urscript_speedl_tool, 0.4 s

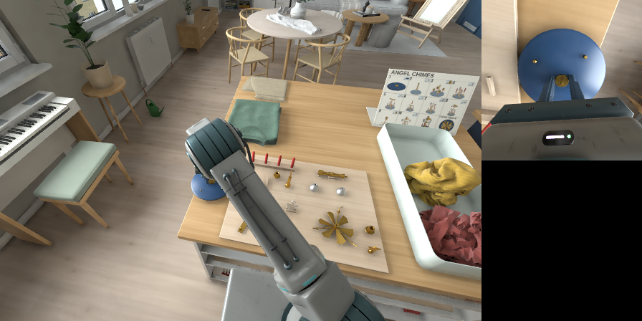R -125 745 555, 0 100 -1, -100 0 -9, 28. Base. Head 10 48. Camera 782, 0 74 67, 100 0 0

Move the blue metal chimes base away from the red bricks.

speedl(in_tool([0.000, -0.001, 0.025, 0.00, 0.00, 0.00]), a=5)
rq_move(255)
set_base([0.000, 0.000, 0.000])
set_head([0.00, 0.00])
